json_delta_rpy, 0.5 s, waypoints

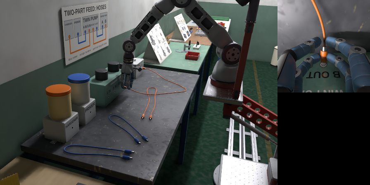R 824 204 58, 3 1 -100, -1 100 1, 7, tips 18 -12 147, 18 11 147, -18 13 147, -18 -13 147. Base. Camera 280 1584 654, 29 -87 -39, -94 -33 4

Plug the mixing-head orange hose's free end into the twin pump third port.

{"arm": {"position": {"x": 3.6, "y": -1.0, "z": 1.0}, "grip": 0.06, "index": {"index_x": 0.0, "index_y": 0.2, "index_z": 0.0}, "middle": {"middle_x": 0.0, "middle_y": -4.9, "middle_z": -1.9}, "ring": {"ring_x": 0.0, "ring_y": 7.3, "ring_z": -2.1}}, "base": {"forward": 0.0, "left": 0.1, "turn_left": 0.0}}
